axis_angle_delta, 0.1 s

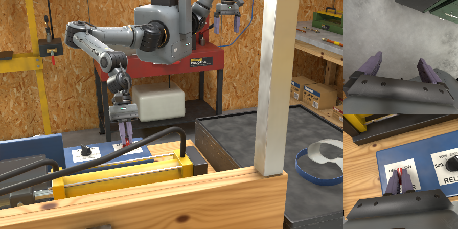R 272 -780 969, 38 -43 -82, -75 -66 0, 12. L 320 6 1210, 0 -5 -100, -64 -76 4, 94. Base. Camera 1020 -1823 1581, -45 81 -38, 88 47 -2

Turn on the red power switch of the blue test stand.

right position: 0.0 -0.1 0.0; rotation: 0.00 0.00 -1.00 9.0; gripper: 0.0
left position: 0.0 0.0 0.0
base: 0.0 0.0 0.0
